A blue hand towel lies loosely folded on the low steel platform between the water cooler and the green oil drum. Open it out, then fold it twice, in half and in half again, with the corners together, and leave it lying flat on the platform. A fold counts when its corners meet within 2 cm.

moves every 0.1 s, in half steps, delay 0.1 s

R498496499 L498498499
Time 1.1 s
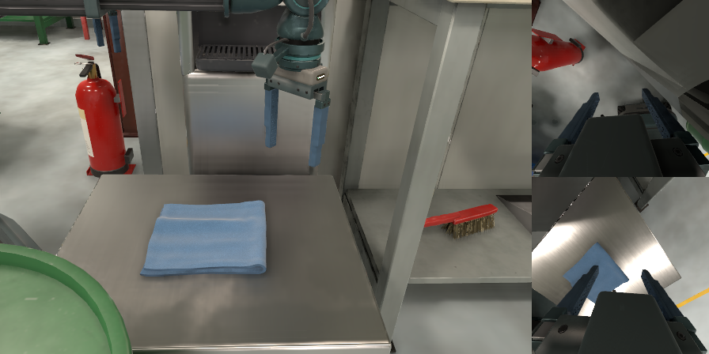C531 R513580400500600500574500432080e488517398 L392580554500600500573500432080e374517536

R495496497500502500500 L493498492
R489496496500504500500 L482498480
R483496493500506500500 L474496469
R482496492500506500500 L472498465
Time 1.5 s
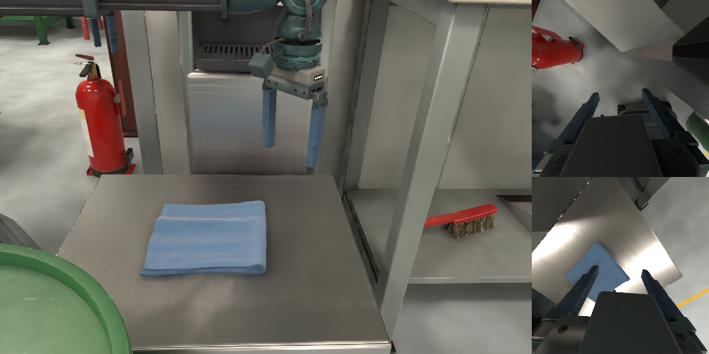C531 R511580399500600500571500430080e486517397 L388580549500600500573500432080e371517532

R481496489500506500500 L473498463
R481496489500508500500 L470498460
R478496490501508498500 L472498456
R477496489501508498500 L475498451
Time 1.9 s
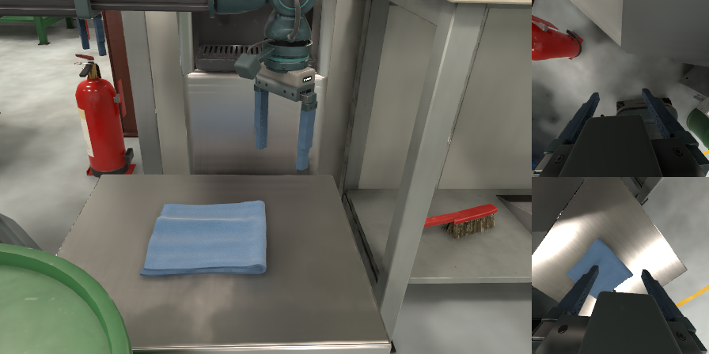C531 R508580397501600500568500427080e482517395 L383580542500600500573500432080e366517524

R477496489500508500500 L482498448500502500500
R477496489500510500500 L490498446500504500500
R475496488500510500500 L501498443500508500500
R473496487500510500500 L509498436500510500500
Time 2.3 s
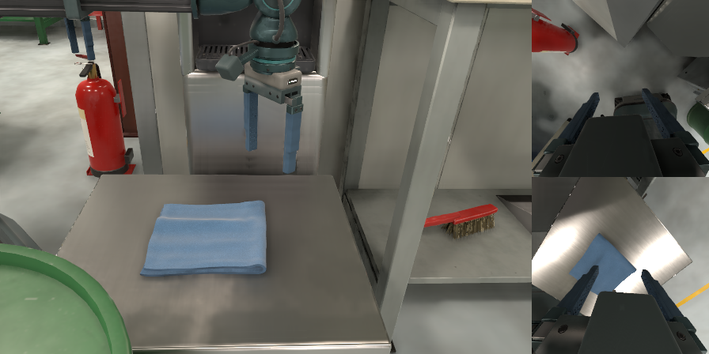C531 R502580395501600500562500422080e477517393 L381580529500600501570501429080e363517513

R473496487500510500500 L517498431500512500500
R473496487500512500500 L522498430498514499500
R471496486500512500500 L529498431498514499500
R470496485500510500500 L534498430498514499500
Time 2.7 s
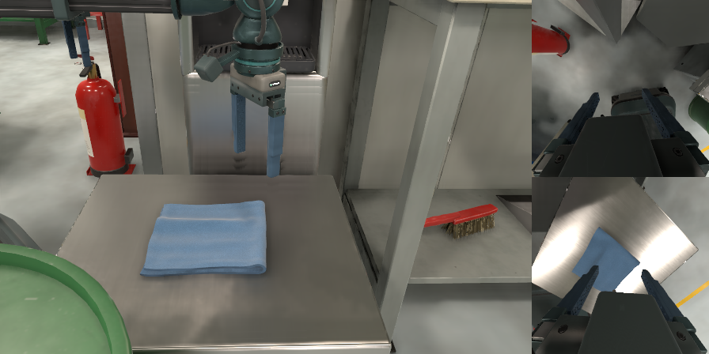C531 R497580392501600500556500417080e472517391 L386580516500600500564500423080e366517501

R468496484500510500500 L537498429500512500500
R468496484500512500500 L538498430500512500500
R468496484500512500500 L536498431498514499500
R468496484500512500500 L534498430498514499500
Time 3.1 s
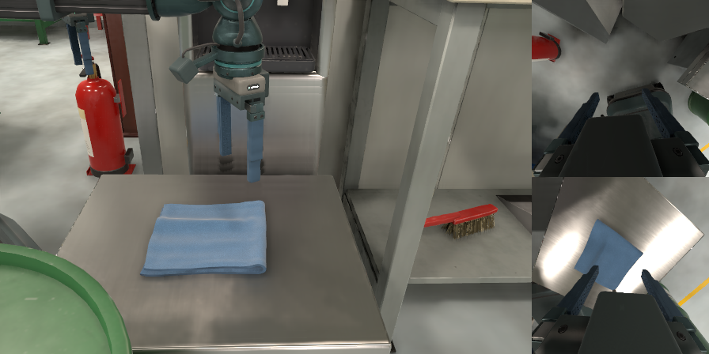C531 R491580389501600500550500413080e465517388 L394580502500600500557501418080e372517489

R468496484500512500500 L531498430498514499500
R467496485500512500500 L531498430500514500500
R467496485500512500500 L531498430500514500500
R468496484500512500500 L532498429498516499500
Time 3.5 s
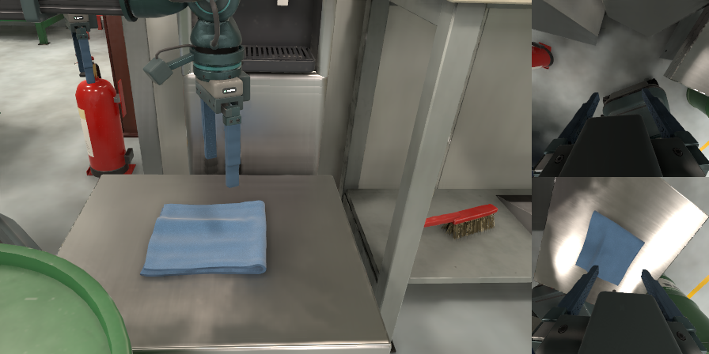C531 R483580385501600500541500409080e459517385 L401580485499600501547501412080e377517477

R468496484500512500500 L532498429498516499500
R468496484500512500500 L529498427498514499500
R468496484500512500500 L526498427498514499500
R468496484500512500500 L524498431498514499500
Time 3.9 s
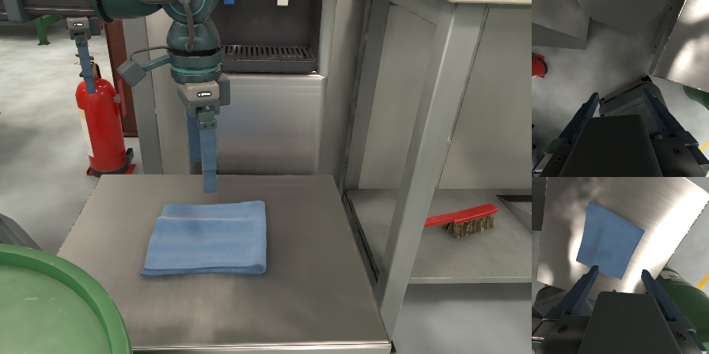C531 R478580382501600500534500406080e452517383 L407580472500600500538500408080e382517466

R467496485499512502500 L524498431501514498500
R469496486499512502500 L524498431501514498500
R469498486500512500500 L523498432498514499500
R470498485498512499500 L525498433497512501500
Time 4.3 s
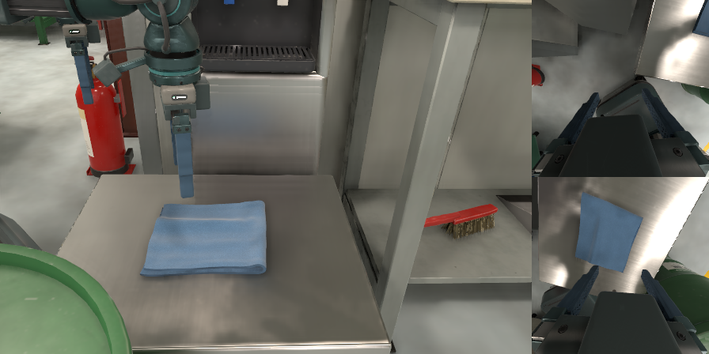C531 R471580379500600500525500403080e446517380 L412580457500600501528501404080e387517454

R471496486498510499500 L526498434500512500500
R473498487500510500500 L529498438500512500500
R472498488500510500500 L531498442498512499500
R473498487500510500500 L533498447498512499500
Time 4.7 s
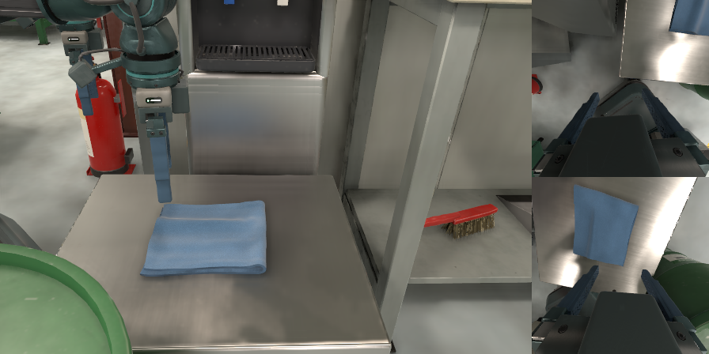C531 R465580376501600500517500401080e440517378 L419580442500600500519500402080e393517444

R475496488500510500500 L534498450498512499500
R475498488500508500500 L533498452500510500500
R477498489500508500500 L531498455500510500500
R478496490500508500500 L531498458500510500500
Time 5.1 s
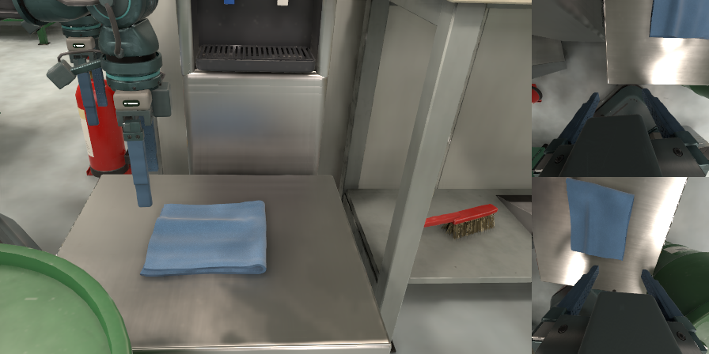C531 R461580374500600500511500401080e436517376 L425580433500600501512501401080e400517435

R481498493500508500500 L531498463498510499500
R482498494500508500500 L530498464498508499500
R483496493500506500500 L526498467498506499500
R483498493500506500500 L524498470500506500500
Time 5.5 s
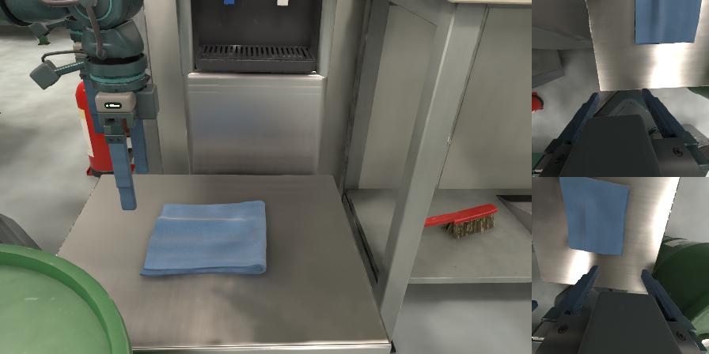C531 R457580372500600500505500400080e432517375 L433580425500600500506500400080e407517429

R487498495 L517498480500506500500
hold
hold
hold
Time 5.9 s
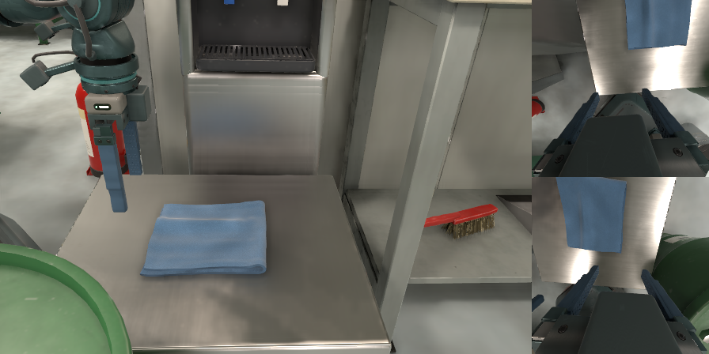C531 R456580371500600500504500400080e431517375 L434580423500600500504500400080e409517427

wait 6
R500498504500494500460 L499498502499502495500
R500498507500486500460 L499498502498506492500
R502496508500482500460 L496496502496510491500
R504498509500478500500 L496496502495510488500
